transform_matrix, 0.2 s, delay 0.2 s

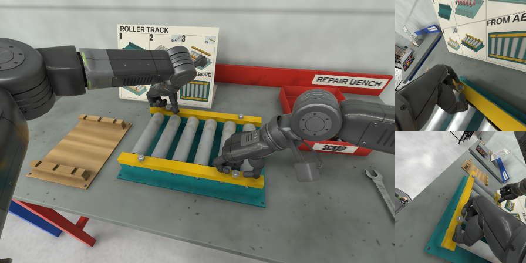R 416 -14 70, 0 1 -100, 3 100 1, 17, tips 17 24 106, 17 70 108, 7 43 74, -10 40 66, -21 39 59. L 636 232 70, 1 0 -100, -52 -85 0, 18, tips 17 -24 106, 17 -69 108, 7 -44 74, -10 -40 66, -21 -39 60. Base. Camera 159 18 465, 69 16 -70, 20 -98 -3
right matrix: -1.000 0.031 -0.003 0.416 0.031 1.000 0.007 -0.014 0.004 0.007 -1.000 0.070; gripper: 0.017; thumb: 0.017 0.024 0.106; index: 0.017 0.070 0.108; middle: 0.007 0.043 0.074; ring: -0.010 0.040 0.066; little: -0.021 0.039 0.059
left matrix: 0.852 -0.524 0.006 0.636 -0.524 -0.852 -0.004 0.232 0.007 0.001 -1.000 0.070; gripper: 0.018; thumb: 0.017 -0.024 0.106; index: 0.017 -0.069 0.108; middle: 0.007 -0.044 0.074; ring: -0.010 -0.040 0.066; little: -0.021 -0.039 0.060
base: 0.000 0.000 0.000

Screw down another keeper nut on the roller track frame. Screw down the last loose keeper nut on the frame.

right matrix: -0.999 0.032 -0.003 0.417 0.032 0.999 0.007 -0.012 0.003 0.006 -1.000 0.068; gripper: 0.014; thumb: 0.017 0.027 0.106; index: 0.017 0.067 0.108; middle: 0.007 0.043 0.073; ring: -0.010 0.040 0.065; little: -0.021 0.039 0.060
left matrix: 0.850 -0.526 0.004 0.636 -0.526 -0.850 -0.004 0.231 0.005 0.001 -1.000 0.070; gripper: 0.014; thumb: 0.017 -0.027 0.106; index: 0.017 -0.066 0.108
